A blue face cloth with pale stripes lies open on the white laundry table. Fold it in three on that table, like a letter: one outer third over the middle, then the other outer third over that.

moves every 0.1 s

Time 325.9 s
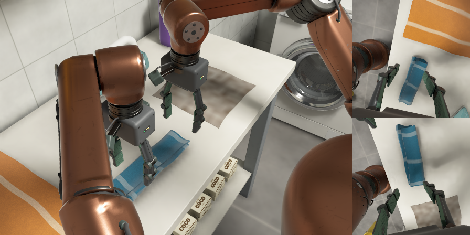C543 R504644403499600500418499557082e582585443 L476644362499600501418499557082e490596276

R500457506 L494456498
R501473504500500499500 L497472498
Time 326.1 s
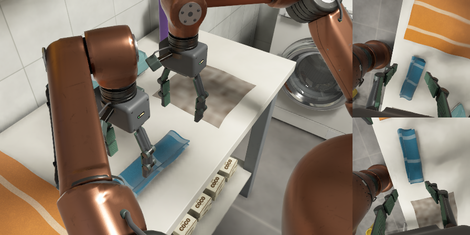C543 R504637404500600500418500557088e582584441 L475636362500600500418500557088e491593279

hold
R500497500
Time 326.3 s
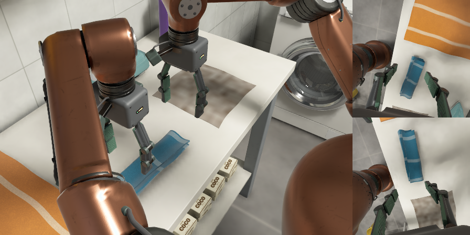C543 R504635404500600500418500557088e582583441 L475635362500600500418500557088e491593280

hold
hold
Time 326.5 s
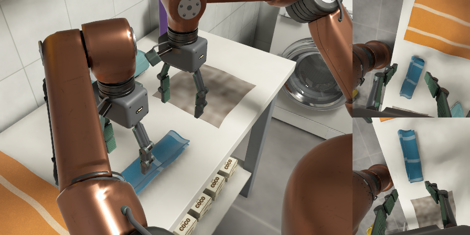C543 R504635404500600500418500557088e582583440 L474635362500600500418500557088e491593280

hold
hold
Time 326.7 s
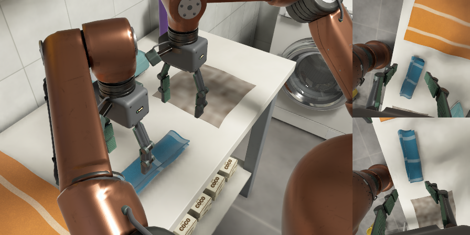C543 R504635404500600500418500557088e582583440 L475635362500600500418500557088e491593280

hold
hold
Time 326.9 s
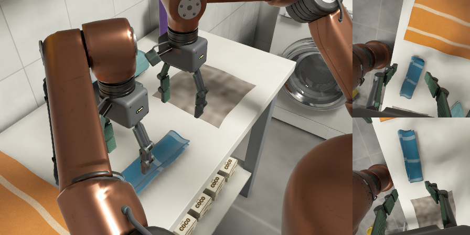C543 R504635404500600500418500557088e582583440 L474635362500600500418500557088e491593280

hold
hold
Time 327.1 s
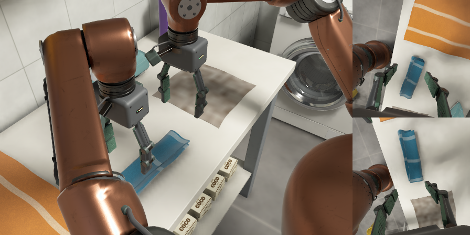C543 R504635404500600500418500557088e582583440 L475635362500600500418500557088e491593280

hold
hold
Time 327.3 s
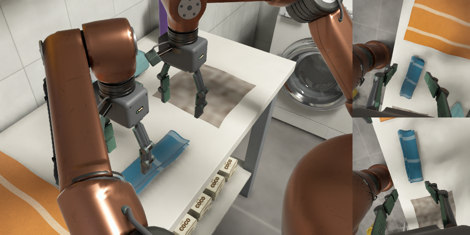C543 R504635404500600500418500557088e582583440 L475635362500600500418500557088e491593280

hold
hold
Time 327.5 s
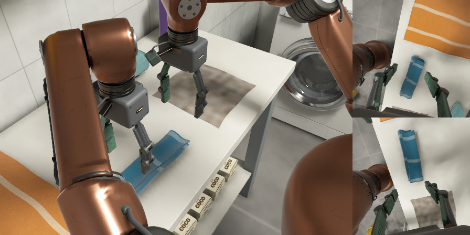C543 R504635404500600500418500557088e582583440 L475635362500600500418500557088e491593280

hold
hold
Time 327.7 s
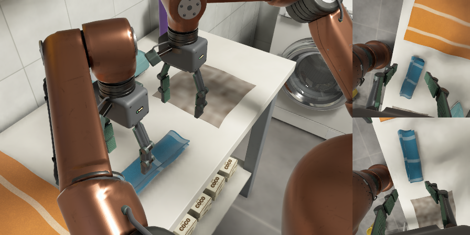C543 R504635404500600500418500557088e582583440 L475635362500600500418500557088e491593280

hold
hold
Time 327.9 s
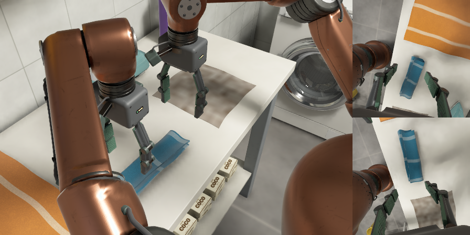C543 R504635404500600500418500557088e582583440 L475635362500600500418500557088e491593280

done
